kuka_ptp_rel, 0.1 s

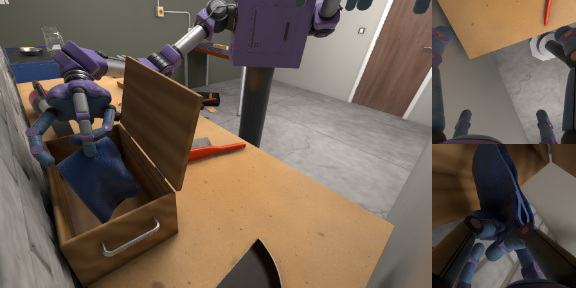R joints 39 42 63 94 -72 -32, 820 -555 210, 81 34 -48, 39 28 87, 6, tips 0 -8 177, -23 0 138, 3 17 181, -68 0 179. L joints 116 -20 2 79 -158 156, 685 -7 500, 0 0 -100, -44 -90 0, 195, tips 0 110 179, 110 0 179, 0 -110 179, -110 0 179. Camera 1196 -324 478, -84 7 -54, 5 100 5

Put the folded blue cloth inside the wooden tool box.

R: PTP_REL {A1 0.28, A2 -0.20, A3 -0.83, A4 -1.18, A5 -1.58, A6 0.55}
R: GRIP(0.0)
L: PTP_REL {A1 -0.04, A2 -0.01, A3 0.07, A4 0.07, A5 -0.09, A6 0.09}
